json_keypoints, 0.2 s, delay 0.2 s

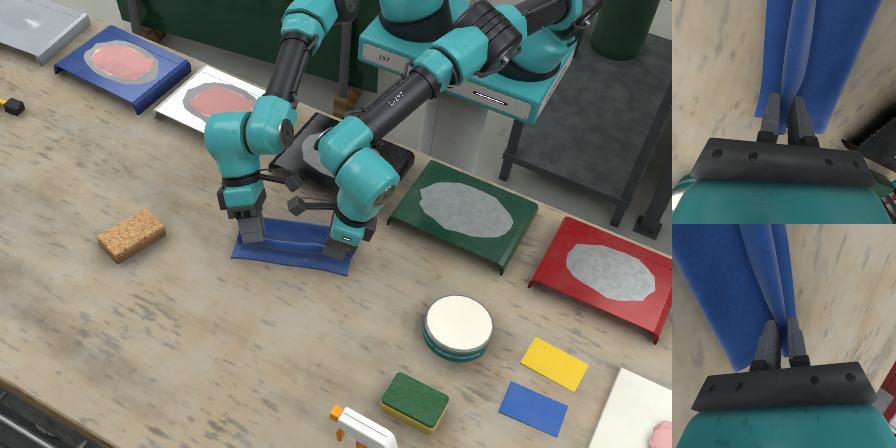R 898 -68 916, 30 40 -87, 84 31 44, 13. L 849 76 918, 9 -24 -97, -94 -35 0, 14. Camera 1754 519 2131, -59 -29 -75, -48 87 4
{"right": {"points": [861.3, -116.1, 1020.3, 884.2, -73.5, 909.3, 911.6, -63.3, 923.7]}, "left": {"points": [837.7, 105.5, 1033.5, 832.7, 70.5, 917.6, 864.5, 82.3, 917.6]}}

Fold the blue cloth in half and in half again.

{"right": {"points": [861.4, -116.2, 1026.3, 878.4, -75.8, 912.2, 917.5, -61.1, 932.7]}, "left": {"points": [837.6, 105.5, 1037.4, 828.1, 68.8, 921.4, 869.0, 84.0, 921.5]}}
